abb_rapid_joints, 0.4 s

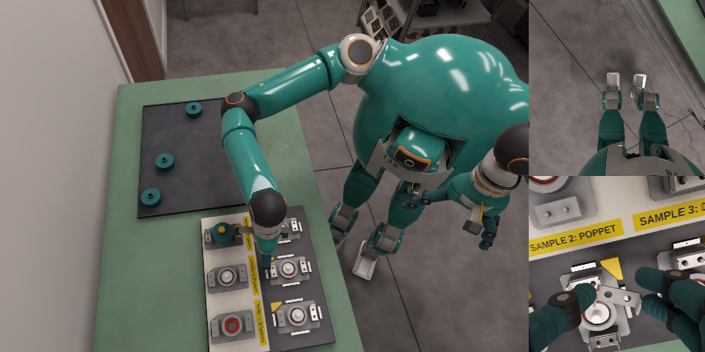R joints 76 55 -51 90 -98 101 20, 516 -227 97, -1 -1 -100, -88 -47 1, 30, tips 0 -24 146, 12 21 146, -12 26 147. L joints 108 52 -53 109 -67 109 -2, 363 85 307, 0 0 -100, 0 -100 0, 126, tips 0 75 145, 12 -74 147, -12 -74 147. Torso joints 471. Base. Camera 779 -90 916, -47 -26 -85, -49 87 1
T_ROB_R: MoveAbsJ [76.3,55.1,-51.1,90.1,-98.4,100.5,20.4], vmax, fine, tool0;
T_ROB_R: g_MoveTo 30.1;
T_ROB_R: Set_thumb [0.0,-23.8,145.6];
T_ROB_R: Set_index [11.5,21.1,146.2];
T_ROB_R: Set_middle [-11.5,25.6,146.8];
T_ROB_L: MoveAbsJ [108.0,51.6,-52.6,108.8,-66.6,109.5,-2.5], vmax, fine, tool0;
T_ROB_L: g_MoveTo 126.1;
T_ROB_L: Set_thumb [0.0,75.1,145.4];
T_ROB_L: Set_index [11.5,-74.0,146.6];
T_ROB_L: Set_middle [-11.5,-74.0,146.6];
Set_torso [471.3];
Set_base [0.0,0.0,0.0];

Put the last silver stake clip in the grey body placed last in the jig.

T_ROB_R: MoveAbsJ [85.3,39.8,-56.2,66.1,-102.2,97.8,-1.7], vmax, fine, tool0;
T_ROB_R: g_MoveTo 26.7;
T_ROB_R: Set_thumb [0.0,-21.8,145.4];
T_ROB_R: Set_index [11.5,21.0,146.3];
T_ROB_R: Set_middle [-11.5,23.5,145.7];
T_ROB_L: MoveAbsJ [107.9,51.6,-52.6,108.8,-66.6,109.4,-2.5], vmax, fine, tool0;
